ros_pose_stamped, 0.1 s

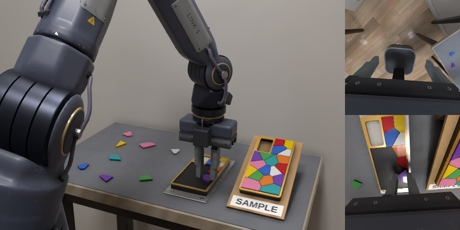R 205 -540 36, 0 0 -100, -72 -69 0, 20. L 446 -7 251, 0 0 -100, 0 -100 0, 110. Base. Camera -484 -191 437, 88 -35 -33, -37 -93 0
right_pose: {position: {x: 0.2046, y: -0.5403, z: 0.0360}, orientation: {x: -0.919, y: 0.394, z: -0.002, w: 0.000}}
right_gripper: {position: 0.0204}
left_pose: {position: {x: 0.4457, y: -0.0074, z: 0.2507}, orientation: {x: -1.000, y: 0.000, z: 0.001, w: 0.001}}
left_gripper: {position: 0.1100}
base: {forward: 0.0000, left: 0.0000, turn_left: 0.000}

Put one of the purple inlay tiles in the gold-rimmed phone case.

right_pose: {position: {x: 0.2040, y: -0.5410, z: 0.0341}, orientation: {x: -0.919, y: 0.394, z: -0.002, w: 0.000}}
right_gripper: {position: 0.0149}
left_pose: {position: {x: 0.4457, y: -0.0075, z: 0.2507}, orientation: {x: -1.000, y: 0.000, z: 0.000, w: 0.000}}
